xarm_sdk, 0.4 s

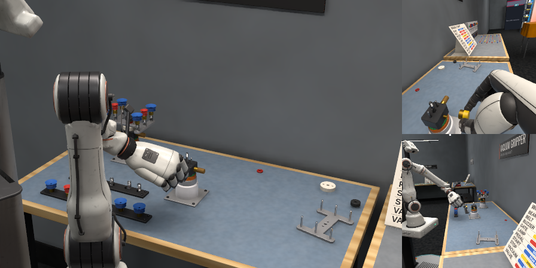R 469 215 117, 60 23 -77, 38 -92 2, 5, tips 21 47 176, 22 84 178, 9 64 89, -15 60 80, -31 59 72. Camera -455 -955 917, 60 69 -41, 76 -65 1
arm.set_servo_cartesian([468.7, 215.2, 117.3, 178.9, -39.9, 23.1])
arm.set_gripper_position(32)
arm.move_thumb(21.0, 47.1, 176.3)
arm.move_index(22.3, 83.7, 177.7)
arm.move_middle(9.4, 63.6, 88.8)
arm.move_ring(-14.6, 60.2, 79.5)
arm.move_little(-30.8, 59.1, 72.4)

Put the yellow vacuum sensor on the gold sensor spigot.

arm.set_servo_cartesian([485.7, 231.9, 110.2, 179.8, -41.3, 22.4])
arm.set_gripper_position(0)
arm.move_thumb(23.3, 66.8, 169.9)
arm.move_index(25.2, 65.0, 171.0)
arm.move_middle(9.4, 63.5, 88.7)
arm.move_ring(-14.9, 60.6, 79.0)
arm.move_little(-30.2, 59.0, 72.4)
